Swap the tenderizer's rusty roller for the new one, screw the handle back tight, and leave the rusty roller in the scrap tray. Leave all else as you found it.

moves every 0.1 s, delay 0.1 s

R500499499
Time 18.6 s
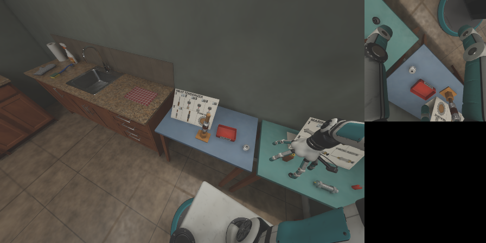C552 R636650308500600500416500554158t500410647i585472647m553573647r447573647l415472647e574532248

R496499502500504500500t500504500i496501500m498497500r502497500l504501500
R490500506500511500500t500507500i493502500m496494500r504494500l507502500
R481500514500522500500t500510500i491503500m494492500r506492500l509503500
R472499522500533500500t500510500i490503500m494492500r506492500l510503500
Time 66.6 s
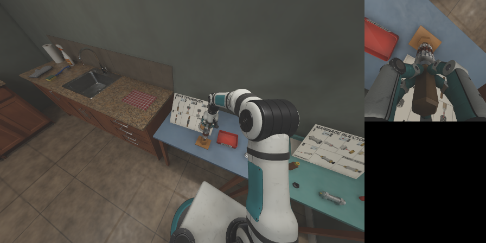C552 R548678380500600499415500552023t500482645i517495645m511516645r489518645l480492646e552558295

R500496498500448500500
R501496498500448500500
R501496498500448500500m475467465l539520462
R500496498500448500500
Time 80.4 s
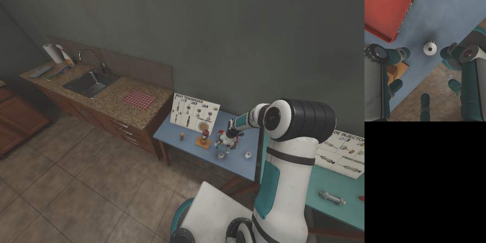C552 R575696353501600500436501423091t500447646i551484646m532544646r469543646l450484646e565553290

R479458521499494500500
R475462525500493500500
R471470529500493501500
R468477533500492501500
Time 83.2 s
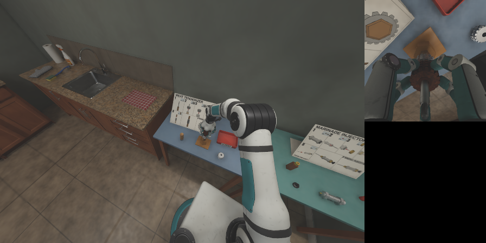C552 R548702380501600500455500411042t500471646i526491645m518523645r482524646l472491645e552570304

R500479499i462513471m474467469l541513469
R499471498t500530481i463512473m474467470l541512469
R499464498
R500461500
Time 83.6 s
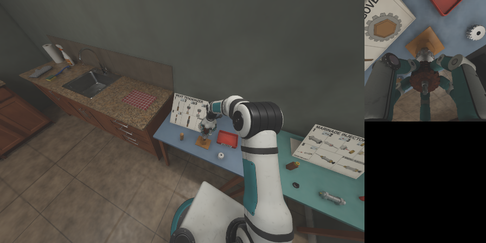C552 R548693380501600500455500411042t500472645i526491644m518523645r482524646l472491645e552566302

R500463500
R500470499
R500478499
R500487499
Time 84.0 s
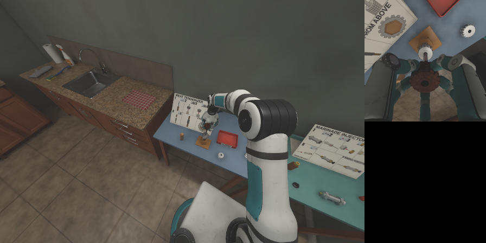C552 R548679380501600500455500411042t500472645i526491644m518523645r482524646l472491645e552559296

hold
hold
Ri463513473m473468470l541511469
R502498498
R507494499500501500500
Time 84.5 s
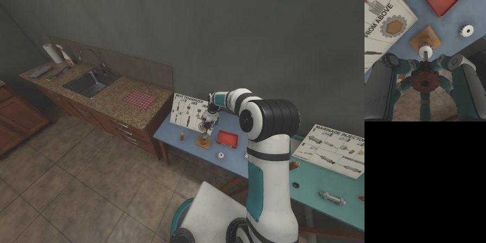C552 R548677380501600500455500411042t500472645i526491644m517523645r482524646l472491645e552558295

R515491500500503500500
R528493502500506500500
R540499504500508500500
R545511504500508500500
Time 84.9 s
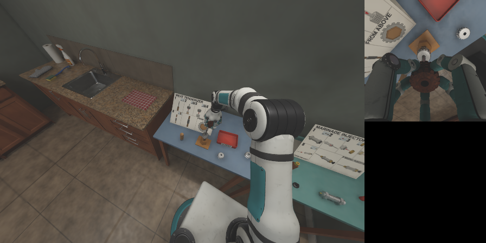C552 R554675381501600500451500413042t500472645i526492644m517523645r482524646l472491645e555557295

R544522503500508500500
R542528503500507500500
R540530504501507500500
R538533503501507500500
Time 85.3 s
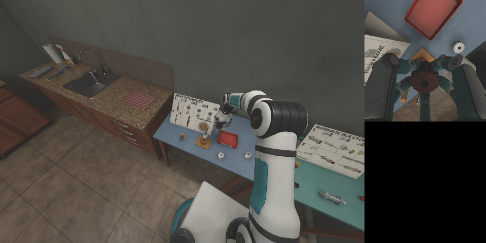C552 R573684384500600499441499419042t500472645i526492644m517523645r482524646l472491645e564564300

R536535503500506500500
R535535504500506499500i464512474m473469470
R535535503501506499500
R535534502501506500500
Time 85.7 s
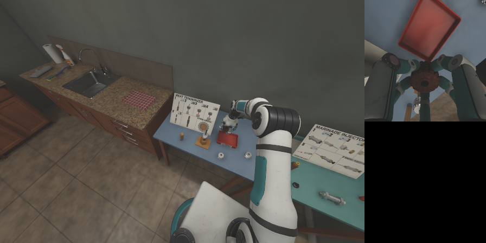C552 R590700386500600499433499426042t500472645i526492644m517523645r482524646l472491645e572576306

R535531501501506500500
R532525501501505499500
R527517501501504499500
R518509501500503500500
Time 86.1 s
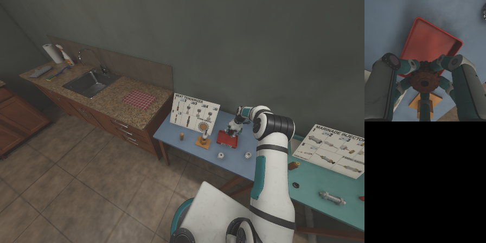C552 R604714387500600499427500432042t500472645i526492644m517523645r482524646l472491645e580589310

R511504500500502500500
R505501499
hold
hold
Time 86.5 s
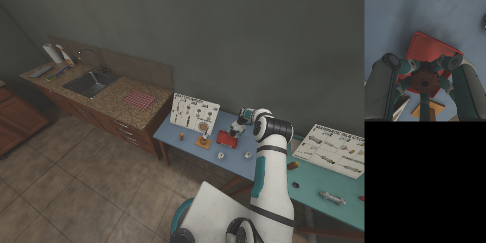C552 R610718388500600499425500434042t500472645i526492644m517523645r482524646l472491645e583594310

R493500498i464511475m472469470r527465467l542511468
R486504497
R483513496
R483521496
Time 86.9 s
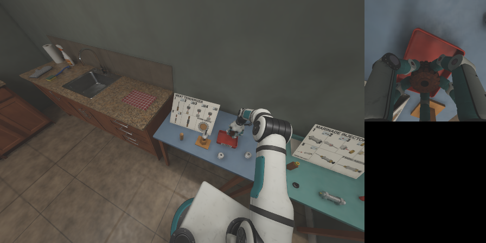C552 R607719388500600499425500434042t500472645i526492644m517523645r482524646l472491645e582594311

R489528495
R495530497
R498524498
R499516499501500500500
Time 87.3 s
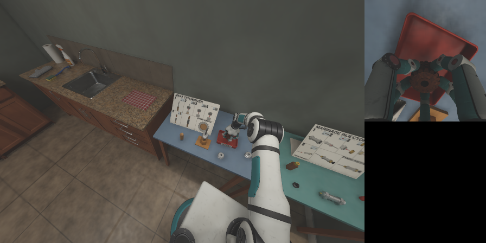C552 R602731387500600499425500434042t500472645i526492644m517523645r482524646l472491645e580601313

R500509499
R500505498
R500501499
hold
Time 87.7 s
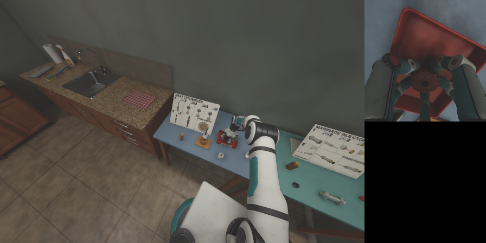C552 R602737387500600500425500434042t500472645i526492644m517523645r482524646l472491645e580606314

hold
Ri465511476r527465466l542511467
R500499498t500524487i472509484m478475480r522471477l534509478
R500499498500501500500t500509497i490503496m491491495r509489495l513504495
Rt500499500i499500500m500500501r500500501l500500501
R500498499500501500500i500500499m500501500r499500500l499500500
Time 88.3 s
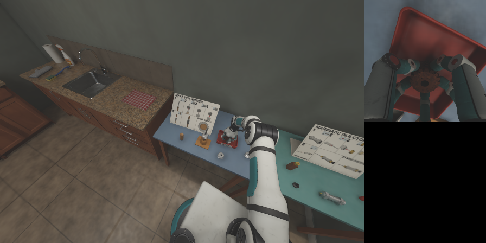C552 R602737387500600500424500435043t500471646i527491645m517524646r481524646l471491646e580606314

Rt500500499i500500499r500500499
Rt500500499i500500499m500500499r500500499l500500499
R500498498t500498499i502500499m501502499r499501499l499499499
R500491498t500493500i507498501m504506500r496506500l494498500
